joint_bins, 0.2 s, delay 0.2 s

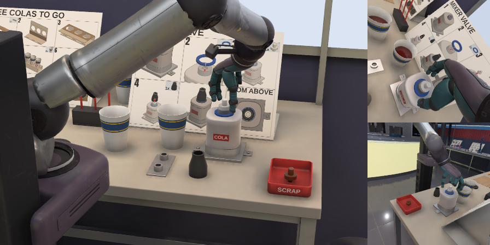R joints 64 57 53 80 -8 48 -73, 579 -196 143, 0 0 -100, 69 73 0, 66, tips 15 6 125, 24 86 125, 6 89 125, -10 40 60, -21 39 54. Torso joints 700. Base. Camera -789 -616 724, 85 33 -41, 36 -93 0

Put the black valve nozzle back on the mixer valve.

150 113 138 155 134 123 123 192 128 128 128 128 128 128 128 128 128 128 128 129 129 128 129 128 128 128 128
